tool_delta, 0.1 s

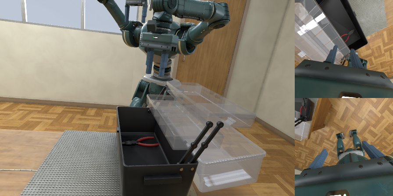R -79 -103 1052, 0 100 0, -77 0 63, 110. L 36 92 607, -2 100 -3, -81 0 58, 40. Camera 401, 3 29 96, 99 -11 0

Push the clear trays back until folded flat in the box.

R500500500 L486482489501504485500
